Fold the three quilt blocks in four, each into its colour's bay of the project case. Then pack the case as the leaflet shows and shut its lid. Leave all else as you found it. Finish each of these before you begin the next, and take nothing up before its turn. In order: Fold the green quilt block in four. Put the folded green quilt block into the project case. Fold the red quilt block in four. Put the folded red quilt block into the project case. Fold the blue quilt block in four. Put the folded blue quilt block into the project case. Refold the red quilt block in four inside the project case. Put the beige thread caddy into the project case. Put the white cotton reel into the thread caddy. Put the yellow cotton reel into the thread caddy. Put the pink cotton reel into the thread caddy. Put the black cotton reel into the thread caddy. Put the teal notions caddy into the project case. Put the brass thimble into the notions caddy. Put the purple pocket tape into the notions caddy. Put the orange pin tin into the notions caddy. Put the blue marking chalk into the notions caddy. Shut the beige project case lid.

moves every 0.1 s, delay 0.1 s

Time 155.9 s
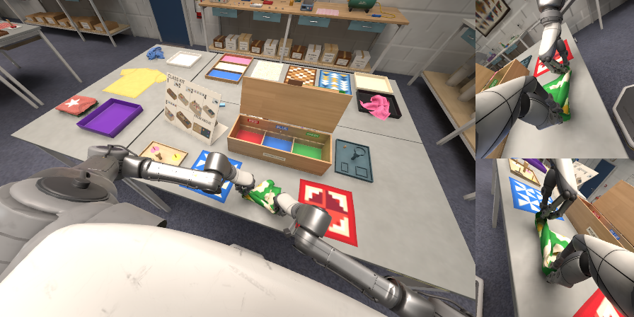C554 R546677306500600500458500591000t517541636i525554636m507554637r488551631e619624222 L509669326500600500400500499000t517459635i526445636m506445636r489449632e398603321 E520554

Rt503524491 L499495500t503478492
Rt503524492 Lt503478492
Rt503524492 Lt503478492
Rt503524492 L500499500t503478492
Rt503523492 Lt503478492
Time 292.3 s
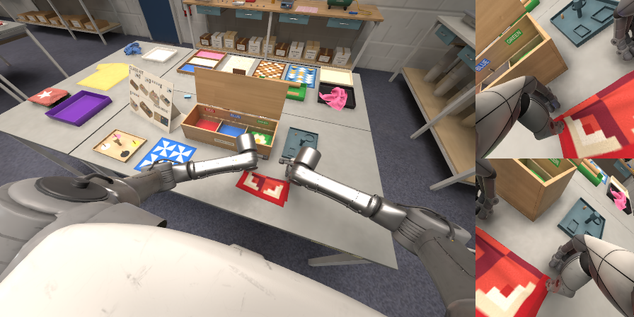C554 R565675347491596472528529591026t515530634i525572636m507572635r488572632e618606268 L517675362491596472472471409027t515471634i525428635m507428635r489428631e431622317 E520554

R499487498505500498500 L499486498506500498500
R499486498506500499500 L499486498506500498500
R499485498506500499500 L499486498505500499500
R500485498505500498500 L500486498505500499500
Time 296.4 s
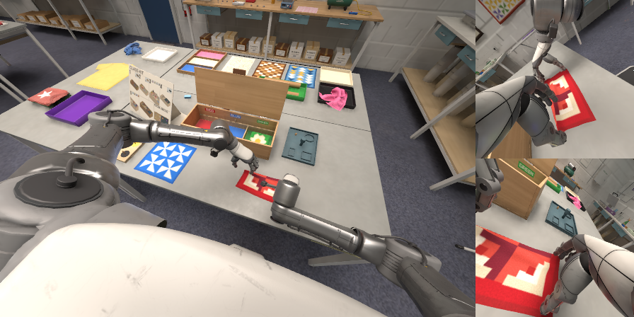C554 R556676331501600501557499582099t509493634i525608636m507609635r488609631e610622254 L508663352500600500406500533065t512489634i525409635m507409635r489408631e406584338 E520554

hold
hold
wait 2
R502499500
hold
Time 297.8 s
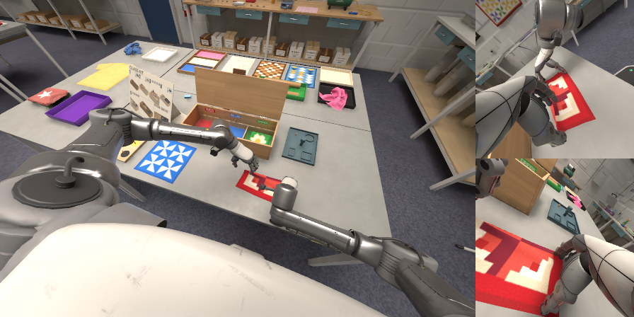C554 R556681331502600502558497582100t509493633i525608636m507609635r488609631e609623253 L508663352500600500406500534065t512489634i525409635m507409635r489408631e407583339 E520554

hold
hold
R502502500t500503500i500499500m500498500r501497500
R503502501501499499500t501506500i500495500m500494500r501493500
R504502502501498499500t502510501i500492500m500491501r500491500
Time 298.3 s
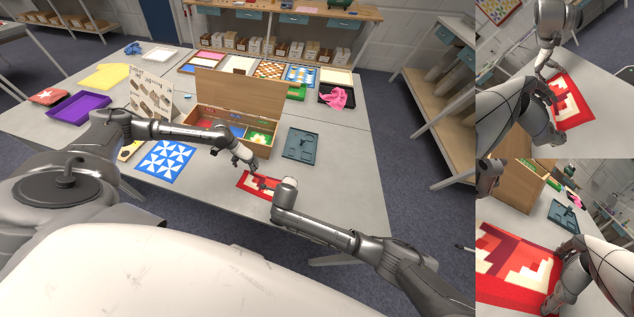C554 R556681331502600502557497582099t509493633i525607636m507608635r489607631e609623253 L508663352500600500406500534065t512489634i525409635m507409635r489408631e407583339 E520554

R504501502t502513501i500490500m500490501r500490500
R505502502501498500500t502514501i500490500m500489500
R504502502t501520501i499492500m500495499r500497500
R504502502501498500500t503540497i499482499m500490499r500497500
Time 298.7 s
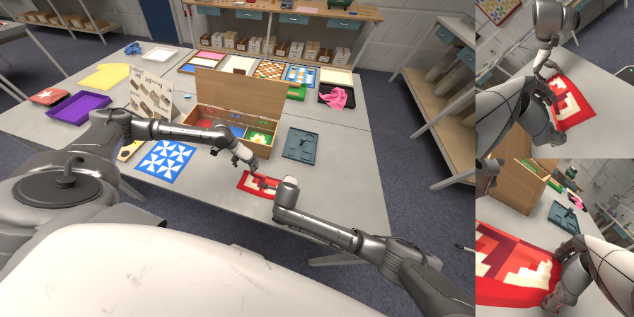C554 R557680332502600502555497584078t510501633i525595636m507596635r489596631e611622253 L508663352500600500406500534065t512489634i525409635m507409635r489408631e407583339 E520554

R505502502501498499500t505553489i498474497m499486498r500495500
R504503501t504542489i499478496m499485498r500493500
Rt500518494i500484497m500484499r500491500
Rt497497503i500494499m500489500r500490500
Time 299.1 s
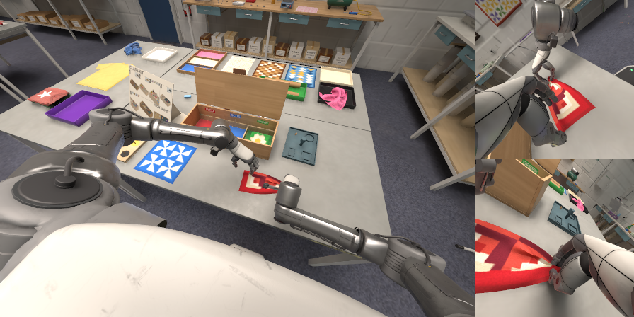C554 R558681333502600503553497585007t519551625i523569633m506580633r489589631e612621253 L508663352500600500406500534065t512489634i525409635m507409635r489408631e407583339 E520554

Rt496488506i501500501m500494501r500490500
Rt496488505m500497501r500490500
Rt497491504i501503502r500489500
Rt498493503m500499501r500489500
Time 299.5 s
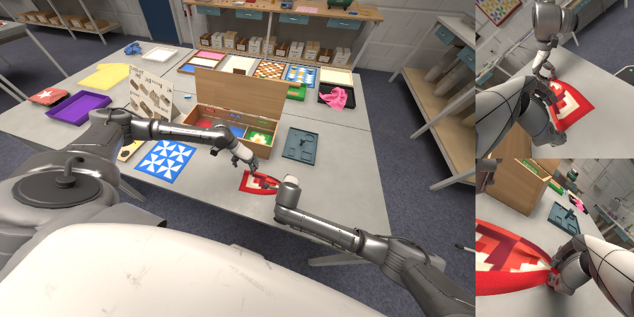C554 R558681333502600503553496585012t517541631i524567633m506571634r489576631e612621253 L508662352500600500406500534065t512489634i525409635m507409635r489408631e407583339 E520554

Ri500502501m500499501
Rt498493502r500495500
hold
Rm500499500
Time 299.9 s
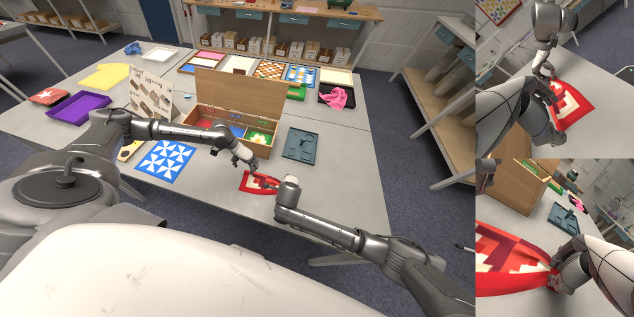C554 R558680333502600503553496585014t517539632i524569634m506570635r489566631e612621253 L508663352500600500406500534065t512489634i525409635m507409635r489408631e407583339 E520554

Rt498490502i500504501m500503501r500504501
Rt496480502i501514501m500513501r500514502
Rt495472502i500522501m500520501r500520501
Rt495473501i500520500m500520500r500522499
Rt496475500m500513499r500516499
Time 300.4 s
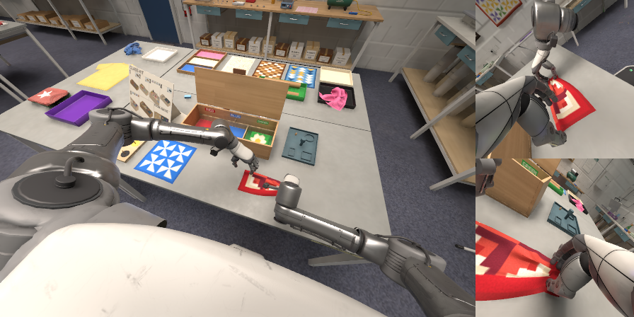C554 R558680334502600503553496584040t515527633i525583636m506582636r489579633e612621254 L508663352500600500406500534065t512489634i525409635m507409635r489408631e407583339 E520554

R500504497t497479499r500509499
Rt497483499m500501500
Rt498488499
R501504497
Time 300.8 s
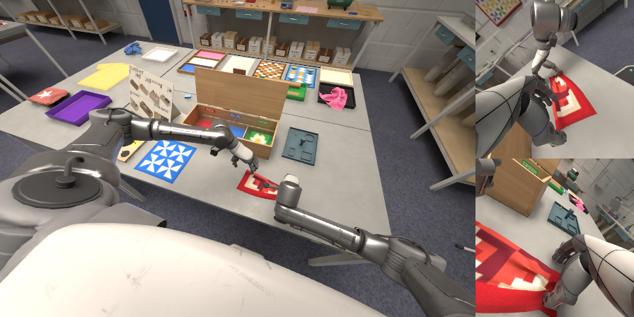C554 R558680333502600502553497585075t511504633i525594635m506595635r489595631e612621254 L508663352500600500406500534065t512489634i525409635m507409635r489408631e407583339 E520554

Rt500497500
R500503497t500500501
Rt500502501
Rt500503501
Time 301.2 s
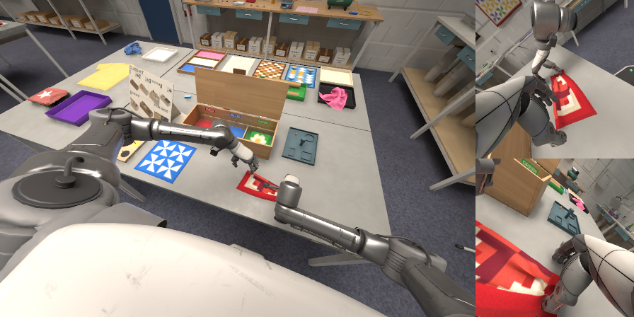C554 R558680333502600502553497584079t510499633i525594635m506594636r489595631e612621253 L508663352500600500406500534065t512489634i525409635m507409635r489408631e407583339 E520554

R500504498502500499500t501504500
Rt501505500
Rt501506500
Rt501507501
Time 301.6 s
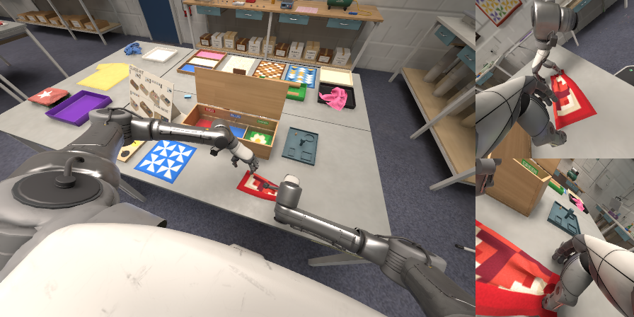C554 R558680333502600502553497584077t511501633i525594635m506594636r489595631e612621253 L508662352500600500406500534065t512489634i525409635m507409635r489408631e407583339 E520554

Rt501507501
R501498499t501508501
R502490499501500499500t502510501
R503482499501497500500t501507500e509491503
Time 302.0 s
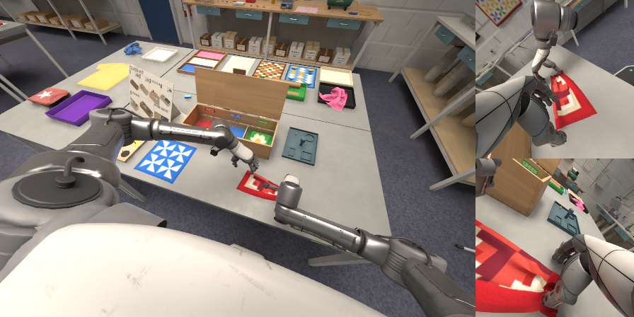C554 R558679333502600502553497585071t511507634i525594635m506594636r489595631e612621253 L508663352500600500406500534065t512489634i525409635m507409635r489408631e407583339 E520554

R505477497500493500500t500500499e516485503
R510476496499489500500t500497500e523480500
R515478496499486500500t499496500e529476497
R522481496499484501500
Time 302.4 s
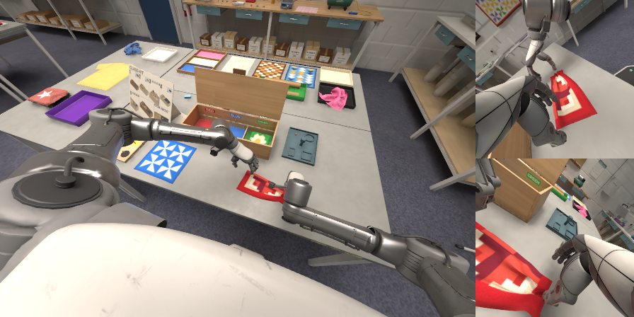C554 R561671332502600502543498590070t512509634i525594635m506594636r489595631e619616253 L508663352500600500406500534065t512489634i525409635m507409635r489408631e407583339 E520554

R527484494498484501500
R527487494499486501500
R524490495499489501500
R515494496499493501500
